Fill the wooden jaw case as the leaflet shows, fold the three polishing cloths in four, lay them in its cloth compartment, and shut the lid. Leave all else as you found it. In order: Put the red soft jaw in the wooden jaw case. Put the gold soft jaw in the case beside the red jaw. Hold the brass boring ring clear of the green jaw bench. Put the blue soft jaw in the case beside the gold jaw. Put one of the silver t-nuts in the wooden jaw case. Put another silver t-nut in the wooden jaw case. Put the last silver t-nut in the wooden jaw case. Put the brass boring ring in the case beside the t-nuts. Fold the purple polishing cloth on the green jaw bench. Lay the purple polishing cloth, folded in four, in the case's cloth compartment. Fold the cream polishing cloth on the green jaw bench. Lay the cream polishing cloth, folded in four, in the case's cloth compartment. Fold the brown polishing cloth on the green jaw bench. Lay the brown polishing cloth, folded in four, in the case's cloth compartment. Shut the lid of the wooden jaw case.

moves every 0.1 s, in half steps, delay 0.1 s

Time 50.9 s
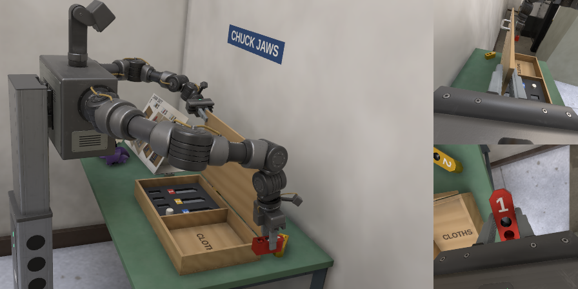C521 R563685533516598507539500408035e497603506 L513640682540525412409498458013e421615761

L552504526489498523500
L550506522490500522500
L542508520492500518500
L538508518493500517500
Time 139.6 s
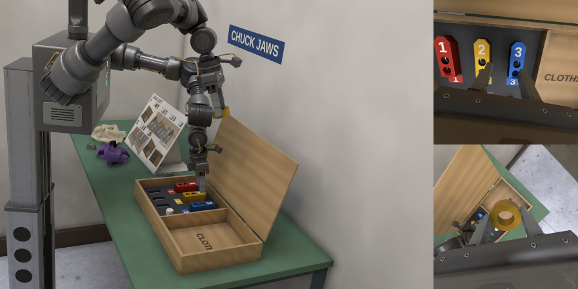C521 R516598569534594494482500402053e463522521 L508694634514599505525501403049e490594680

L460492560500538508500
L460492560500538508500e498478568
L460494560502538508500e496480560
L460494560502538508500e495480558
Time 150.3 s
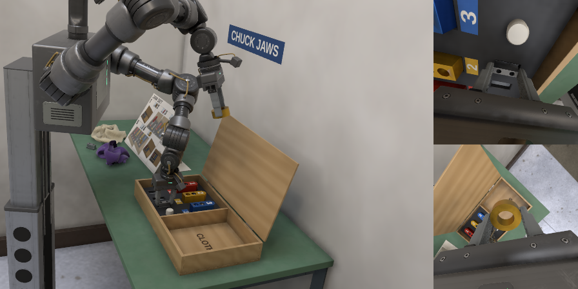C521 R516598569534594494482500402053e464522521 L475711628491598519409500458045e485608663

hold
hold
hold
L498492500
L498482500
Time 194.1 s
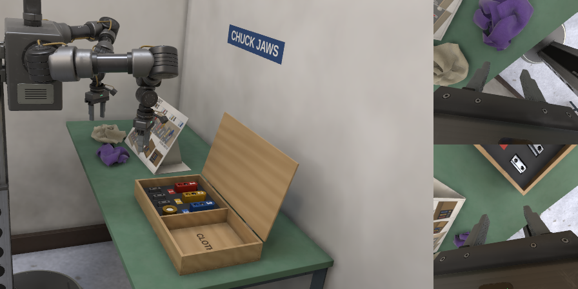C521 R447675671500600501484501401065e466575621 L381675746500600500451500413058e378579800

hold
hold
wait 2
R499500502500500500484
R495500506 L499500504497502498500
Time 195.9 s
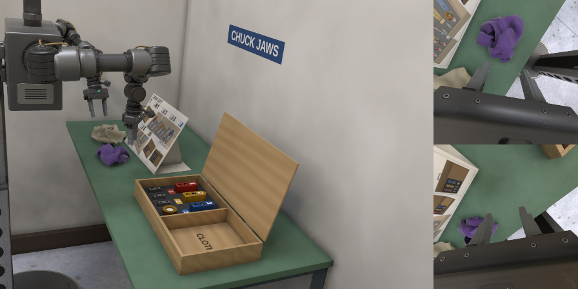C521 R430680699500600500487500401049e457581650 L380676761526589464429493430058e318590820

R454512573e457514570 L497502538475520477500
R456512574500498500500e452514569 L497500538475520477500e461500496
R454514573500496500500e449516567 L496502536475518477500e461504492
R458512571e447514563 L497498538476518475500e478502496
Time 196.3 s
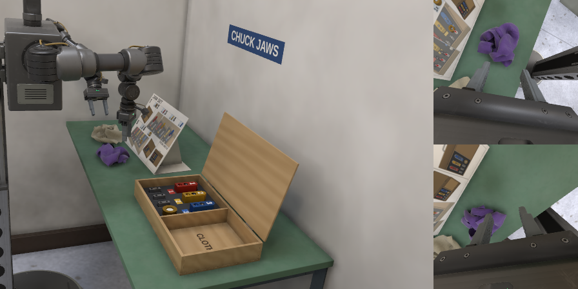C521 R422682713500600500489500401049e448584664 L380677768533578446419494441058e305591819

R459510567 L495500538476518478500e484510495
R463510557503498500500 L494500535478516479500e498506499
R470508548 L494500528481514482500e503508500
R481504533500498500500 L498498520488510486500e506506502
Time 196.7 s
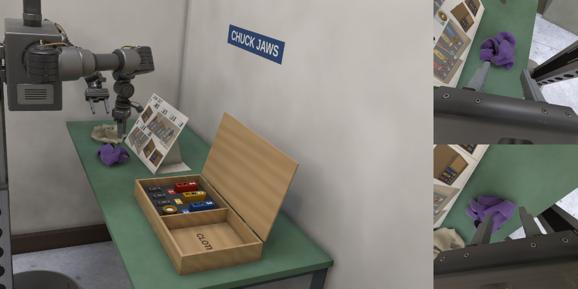C521 R414684725500600500490500400049e438587675 L379677776537563432413498451058e301592818

R488504521 L499500512491508491500
R493502510
hold
hold
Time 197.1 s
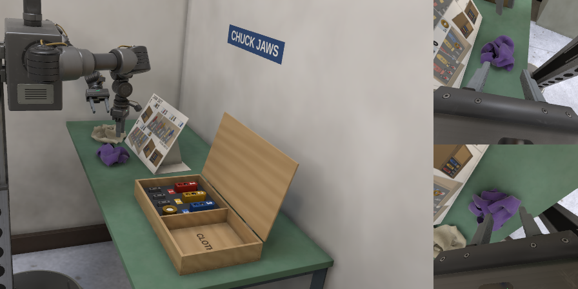C521 R412685729500600499491499400049e434588679 L378677778537557427411500455058e302593818

R501500498
hold
hold
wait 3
R497510498500502500496
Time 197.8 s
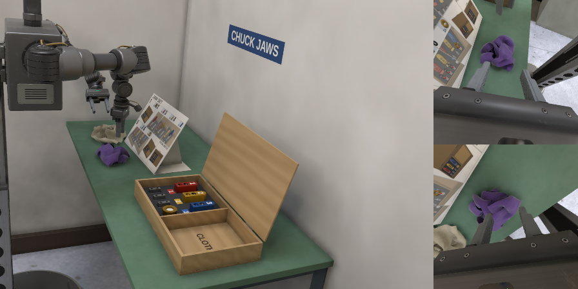C521 R412685729500600500491500400049e434588679 L378677778537558427411500455058e302593818

R492524494500506500500
R483546490502514501500
R476562485503518500500
R471574482501522498500e494574495
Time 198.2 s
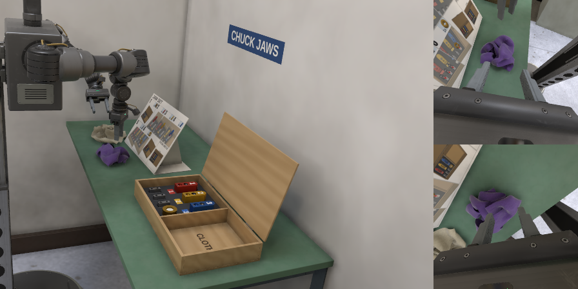C521 R410690727500600500486500401045e433591679 L378677778537558427411500455058e302593818

R470578481500522500500e490582493
R475574484500520500500e487576493
R483568490500514500500e487566491
R489562495e484564491
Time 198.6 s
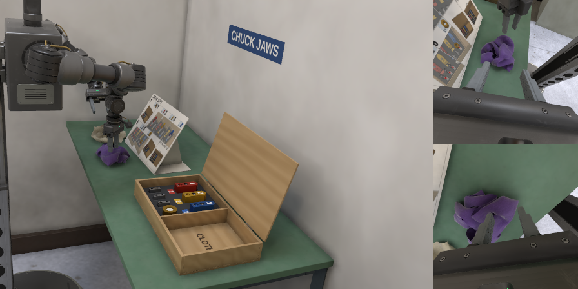C521 R405704724500600500473500404045e432605678 L378676778537558427411500455058e302593818

R495556496e484558491
R500550500e485550489
R501546498e485546489
R500536500e489536492
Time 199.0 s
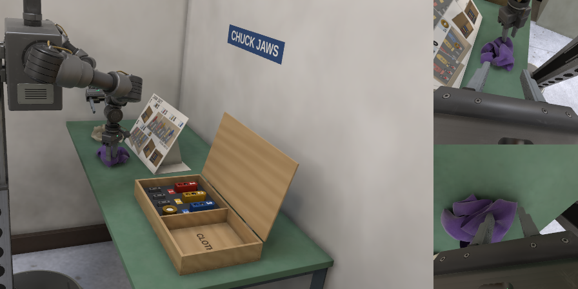C521 R404716724500600500471500404045e428618676 L378677778537558427411500455058e302593818

R500524500
R500512500
L500500500
hold
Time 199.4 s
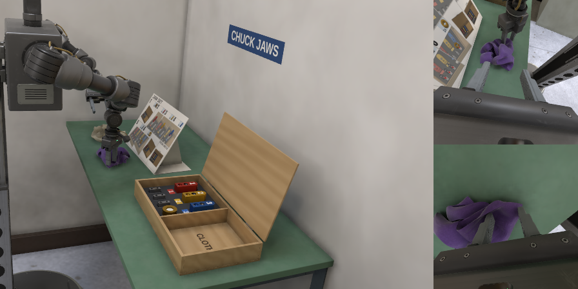C521 R404719724500600500471500404045e427621676 L378677778537558427411500455058e302593818

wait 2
R500502500
R500504500
R500506500
R500508500500502500500
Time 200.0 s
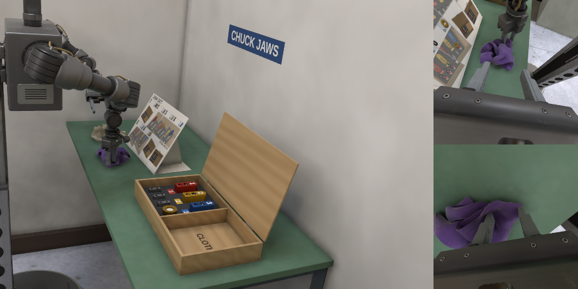C521 R404720724500600500471500404045e427621676 L378677778537558427411500455058e302593818

R500510500
R500510497
R500508497
R500506497
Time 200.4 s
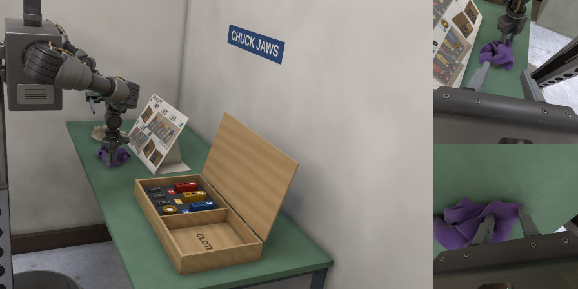C521 R404721724500600500470500405046e426622676 L378677778537558427411500455058e302593818

R500506500500500500500
hold
hold
hold
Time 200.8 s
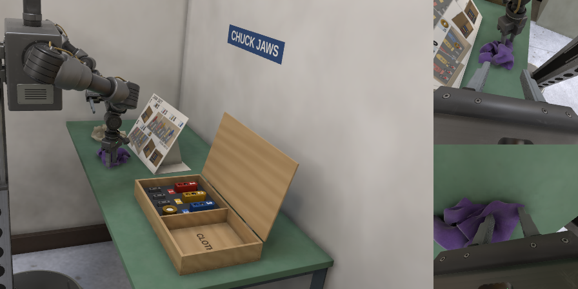C521 R404721724500600501470501405045e426623675 L378677778537558427411500455058e302593818

hold
R500502497500500500497
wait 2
R501504498497500500497
hold
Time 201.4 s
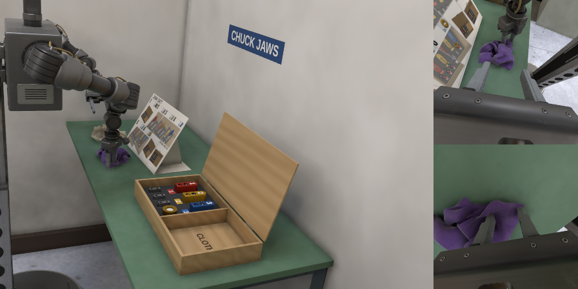C521 R404722724500600501470501405043e427623675 L378677778537558427411500455058e302593818

R500502497499500502497
hold
R500502497500500500497
hold
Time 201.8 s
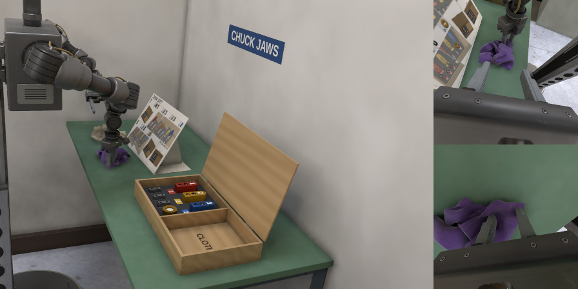C521 R404722724500600501470501405035e427623675 L378677778537558427411500455058e302593818

R500502497498500499497
hold
R500502500499500502497
hold
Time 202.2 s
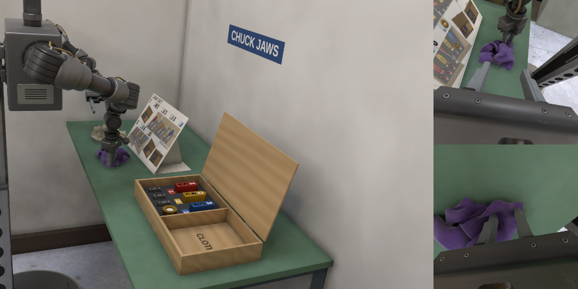C521 R404722724501600501470501405032e426623675 L378677778537558427411500455058e302593818

R501502498499500502497
R500502497
R500502497498500499497
hold
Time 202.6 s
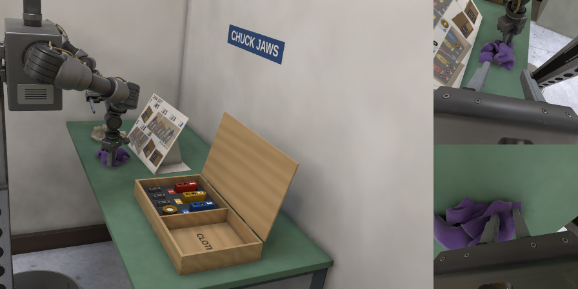C521 R404721724500600501470501405026e426623675 L378677778537558427411500455058e302593818

R500502497500500500497
hold
R500502497500500500497
hold
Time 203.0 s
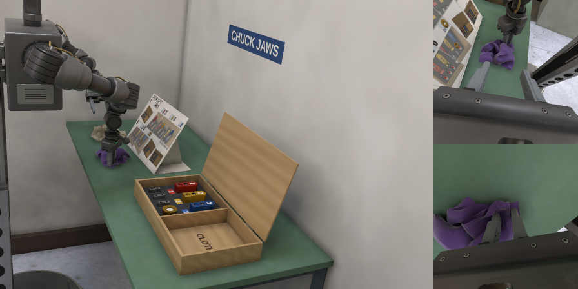C521 R404721724500600501470501405021e427623675 L378677778537558427411500455058e302593818

R498502499500500500497
hold
R501502498499500502497
R501502498
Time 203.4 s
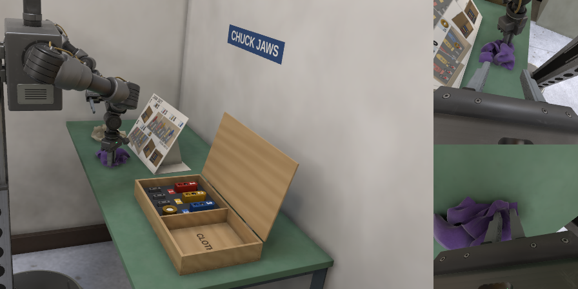C521 R404721724500600501470501405016e427623675 L378677778537558427411500455058e302593818

R501502498498500499497
hold
R498502499500500500497
hold
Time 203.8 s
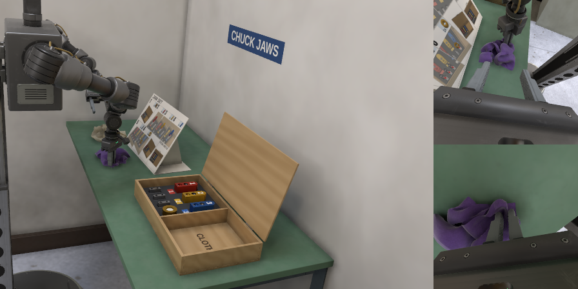C521 R404721724501600501470501405007e426623675 L378677778537558427411500455058e302593818

R500502497499500502497
hold
hold
hold
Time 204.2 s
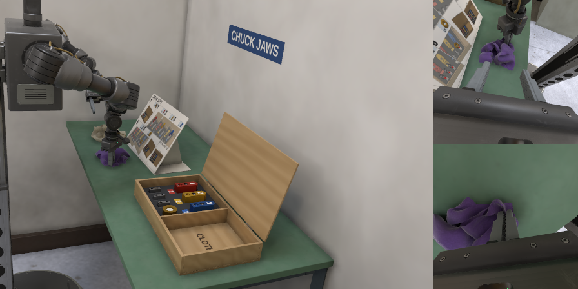C521 R404722724500600500470500405003e426623675 L378677778537558427411500455058e302593818

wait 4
R501498498
R501490498
R501480496
R502468494
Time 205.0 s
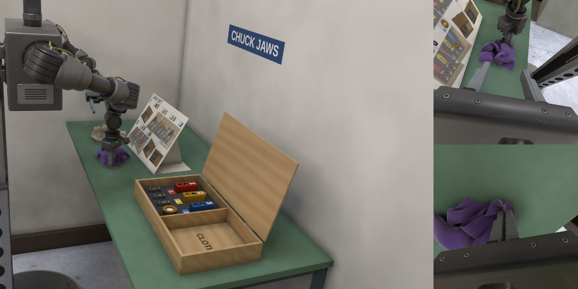C521 R404721724500600500470500405003e426622675 L378677778537558427411500455058e302593818

R504458491
R504448491
R505444489
R504444491
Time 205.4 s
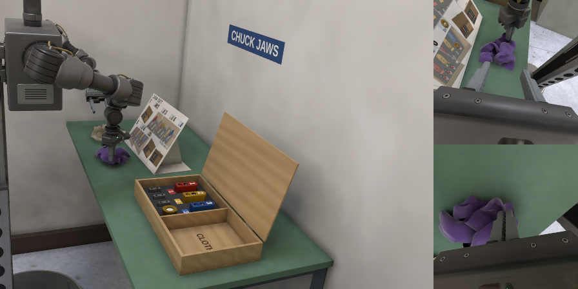C521 R405712722500600501470500405003e432617674 L378677778537558427411500455058e302593818

R504452491500500500500
R503460492
R502470494
R502480497
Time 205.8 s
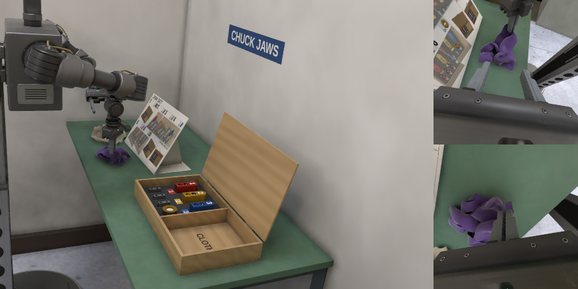C521 R406704721500600501470501405003e435612673 L378677778537558427411500455058e302593818

R500490497
hold
hold
hold
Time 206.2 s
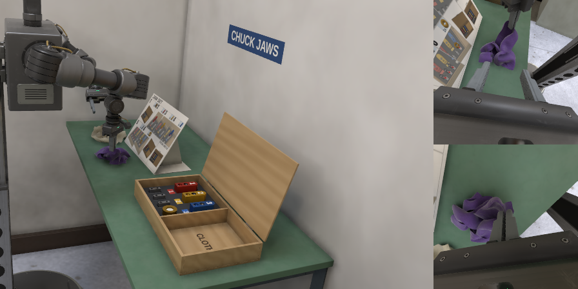C521 R406702720500600500470500405003e435611673 L378677778537558427411500455058e302593818

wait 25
R502492497500498500500 L501496498498500499500
R505482494e508480499 L502494497
R508468489500494500500e516460499 L502490494496500499500
R509458484500492500500e520448497 L503488492494500498500
R512444479500490500500e525436493 L504484491492500497500
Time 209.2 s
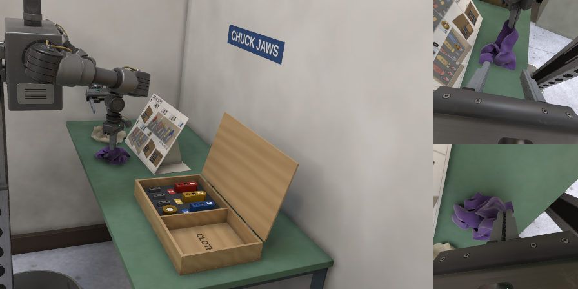C521 R406699720500600501471501404003e437608672 L379676778537556426411500455058e302593818

R515432476500488500500e528420488 L507480490492500494500
R518416468499486502500e532410483 L508476486489502495500
R520408465499484502500e530400479 L509472484489502495500e499502502
R520402465498484499500e525396476 L510468483487502493500
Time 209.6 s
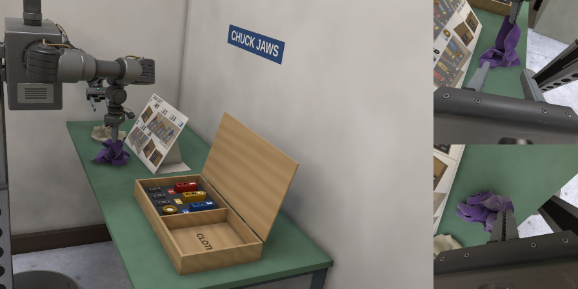C521 R409687715500600501479501402003e442594670 L380672776539551423411500455058e302593818

R522398466498482499500e520392472 L511464481486500492500
R519398467498482496500e509384474 L512462479481502492500
R518396468499482494500e504384471 L514458478481502492500
R517398470500480493500e498394469 L514456478480502490500
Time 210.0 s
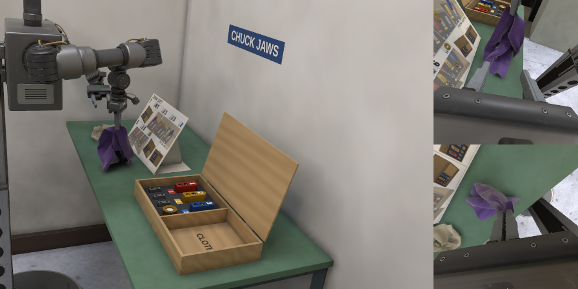C521 R413669709501600500490501401003e446574665 L382666772540542419410500456058e301593818

R518398471499480492500e496404465 L512456477481500492500
R517396473500478490500e480388466 L512458479481500492500
R516394475499478487500e474384464 L512460479483502493500
R513396475499478487500e472394460 L510464483484502491500
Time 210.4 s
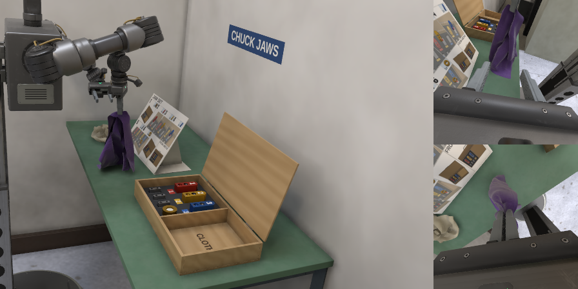C521 R417647703508600502505501400003e443548657 L385657768541529414410500457058e301594818

R512398477501480488500e477412456 L509468484486502492500
R514406478500480490500e478424455 L508474489487500493500
R514416481500482490500 L508476489489500495500
R512430484499486492500 L507480490491500496500
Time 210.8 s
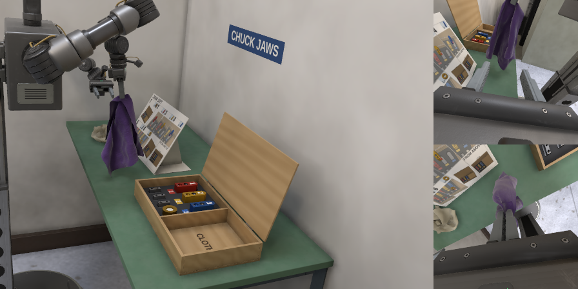C521 R419630700515599504516501401003e440536651 L386652766541520411409500458058e302594818

R507442487500488493500 L504484491
R504458491501492496500e483464475 L504490495496500499500
R505472494501494496500e481468482 L502492497497500498500
R504486495e487480491
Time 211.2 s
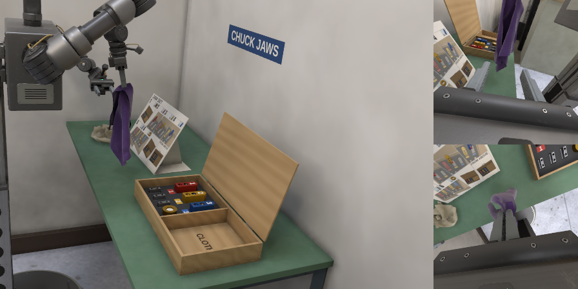C521 R420619697519598505525500403003e437528645 L387649764542515410409500458058e302594818

R501494498e494490495
hold
hold
hold
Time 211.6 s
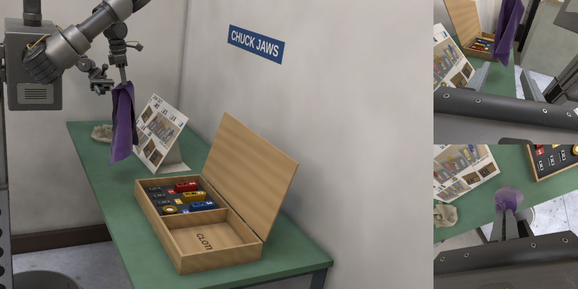C521 R421617696520598505526500403003e435525644 L387648764542514410409500458058e302595818

hold
hold
hold
hold
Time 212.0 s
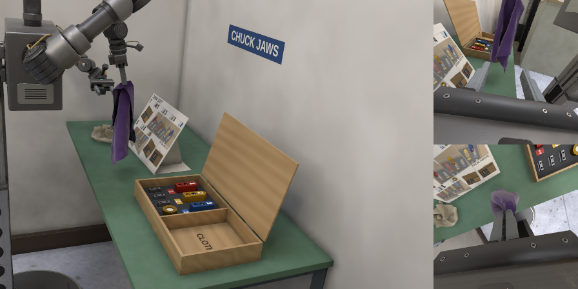C521 R421617696520598505525500403003e435525644 L387648764542514410409500458058e302595818

hold
hold
hold
hold
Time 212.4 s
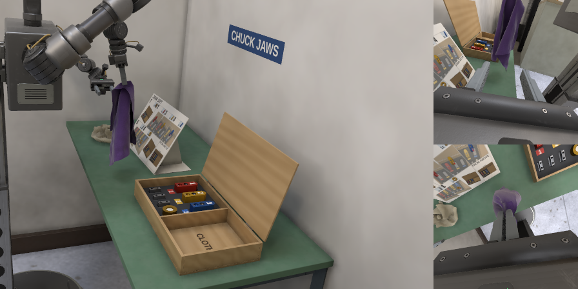C521 R421617696520598505525500403003e435525644 L387649764542514410409500458058e302595818

hold
hold
hold
hold
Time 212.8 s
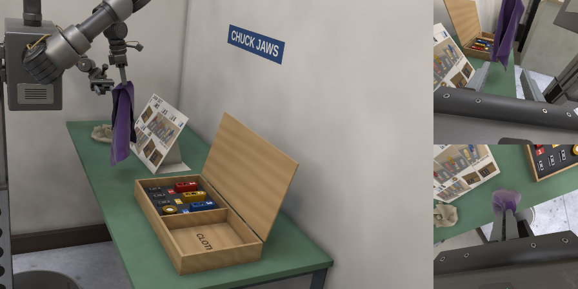C521 R421617696520598505526500403003e435525644 L387648764542514410409500458058e302595818

hold
hold
hold
hold
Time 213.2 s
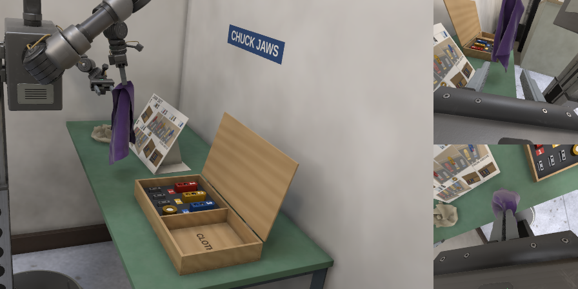C521 R421617696520598505526500403003e435525644 L387648764542514410409500458058e302595818

hold
hold
hold
hold
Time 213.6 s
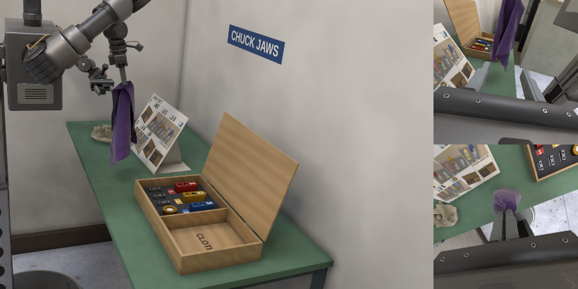C521 R421617696520598505525500403003e435525644 L387648764542514410409500458058e302595818

hold
hold
hold
hold
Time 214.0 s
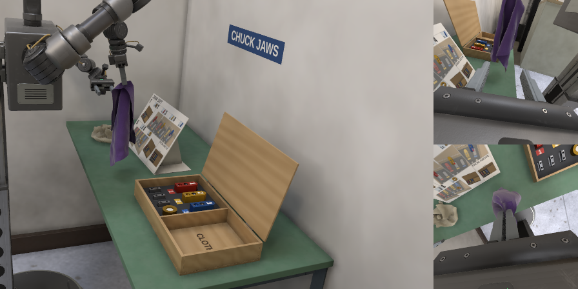C521 R421617696520598505525500403003e435525644 L387648764542514410409500458058e302595818

hold
hold
hold
hold
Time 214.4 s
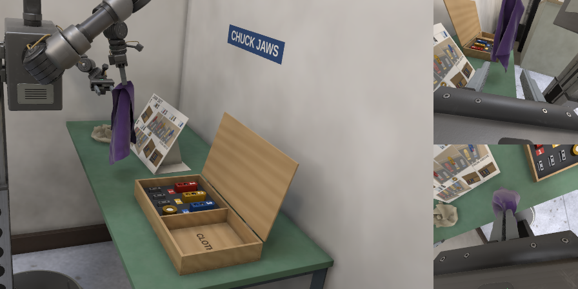C521 R421617696520598505525500403003e435525644 L387648764542514410409500458058e302595818

hold
hold
hold
hold
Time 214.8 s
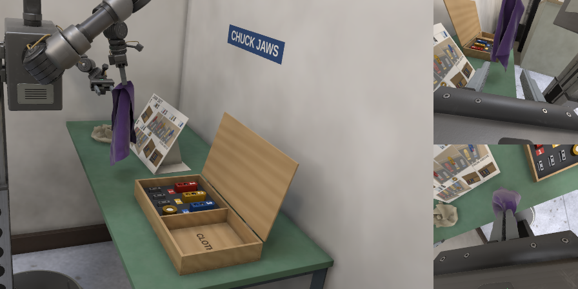C521 R421617696520598505525500403003e435525644 L387648764542514410409500458058e302595818

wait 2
R500500500500496500500
R501500498500492500500
R501498498500488500500
R501498498498484499500
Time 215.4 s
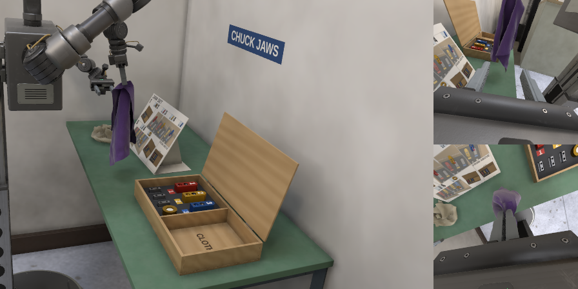C521 R421617697520598506528500404003e435525643 L387649764542514410409500458058e302595818

R500496497498480499500
R500496497498474499500
R501496498498468499500
R501496498498464499500
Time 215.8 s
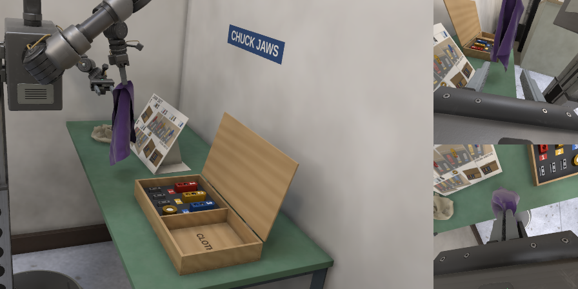C521 R421617696520598507539499408003e436525642 L387649764542514410409500458058e302595818

R502496497497462498500
R501496496497462498500
R501496496496462499500
R501496496497462500500
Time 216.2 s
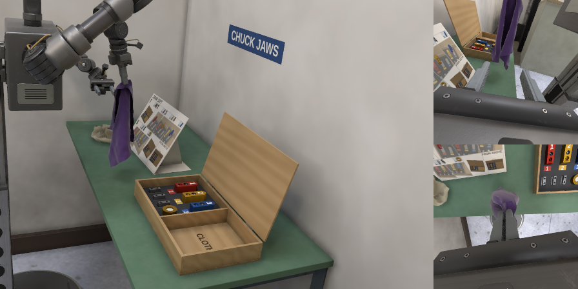C521 R421616696519598510560496420003e437524640 L387648764542514410409500458058e302595818

R501496496497462500500
R501496496498462499500
R501496496497462498500e501494486
R502496497497462498500
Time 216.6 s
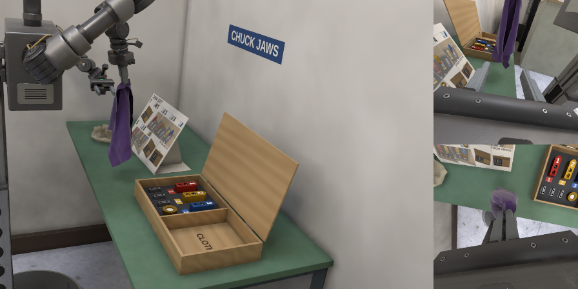C521 R421615695517598512578495437003e439525637 L387649764542514410409500458058e302595818

R501494498497462498500
R500494497498462499500
R501496496498462499500
R502496494497462500500
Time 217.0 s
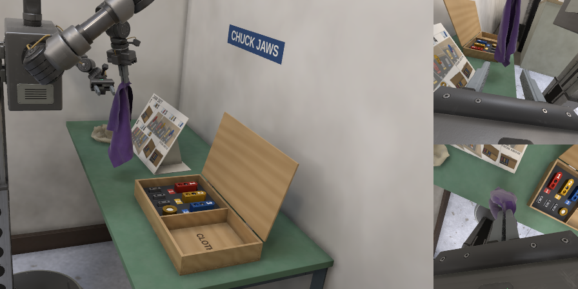C521 R421614695514598515592492461003e440524633 L387648764542514410409500458058e302595818

R501496496496462499500
R500496497497462498500
R500496497497462498500
R500496497498462499500
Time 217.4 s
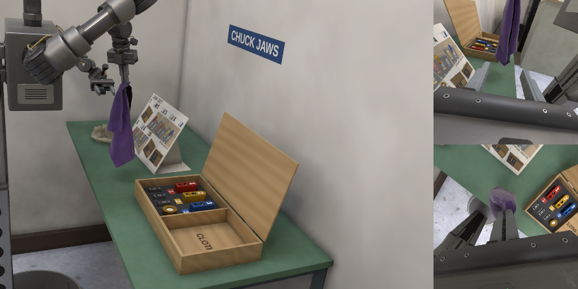C521 R422614694512598516598491482003e441525631 L388648764542514410409500458058e302595818

R501496496497462500500e503496485
R502496494498462499500
R502496494497466498500
R499496494498470499500
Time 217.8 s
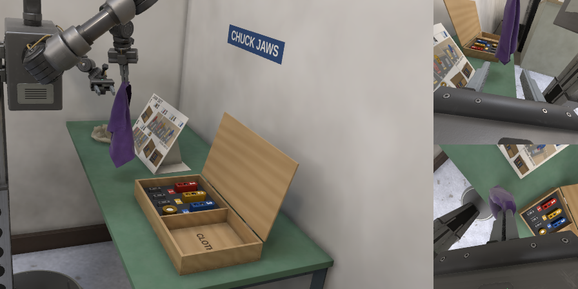C521 R422613693508598517599490507003e441524629 L387648764542514410409500458058e302594818

R500496497498474499500
R498498499498480499500
R501498498498484499500
R501500498497490500500
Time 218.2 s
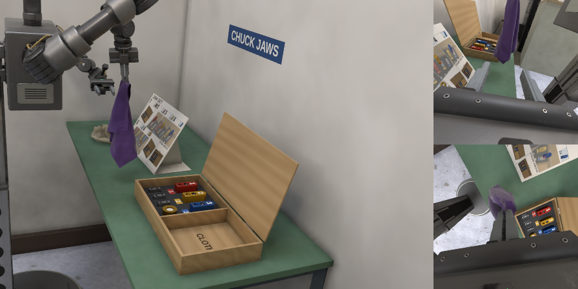C521 R422612693506598517596490524003e442524627 L387649764542514410409500458058e302594818

hold
R498500499500498500500
hold
hold
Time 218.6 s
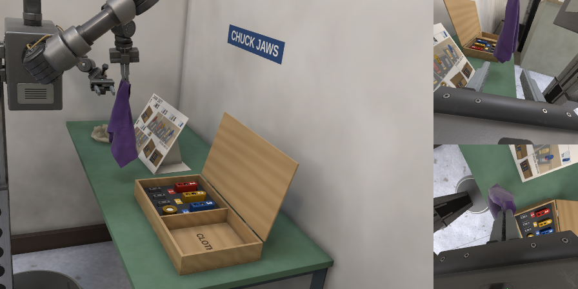C521 R422613693506599516595490529003e442525627 L387648764542514410409500458058e302594818

hold
hold
hold
hold
